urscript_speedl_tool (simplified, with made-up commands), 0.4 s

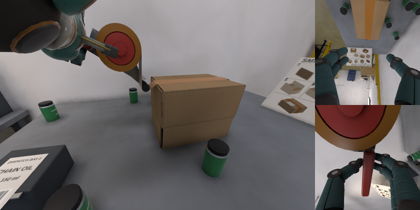R -186 -27 299, -37 4 93, -34 92 -17, 16, tips 0 -16 145, 12 19 147, -12 16 146. L 14 -198 355, 54 83 12, -24 1 97, 86, tips 0 52 145, 12 -51 146, -12 -51 146. Base. Head 0 26. Camera 1073, 0 44 90, 100 0 0

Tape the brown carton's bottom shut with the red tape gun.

right: speedl(in_tool([-0.008, 0.157, 0.013, -0.08, 0.06, -0.65]), a=5)
right: rq_move(252)
right: set_thumb([0.000, 0.000, 0.000])
right: set_index([0.000, -0.004, -0.003])
right: set_middle([0.000, 0.000, 0.000])
left: speedl(in_tool([0.060, -0.020, 0.219, -0.42, 0.12, 0.26]), a=5)
left: rq_move(82)
left: set_thumb([0.000, 0.000, 0.000])
left: set_index([0.000, 0.000, 0.000])
left: set_middle([0.000, 0.000, 0.000])
set_base([0.000, 0.000, 0.000])
set_head([0.00, 0.00])
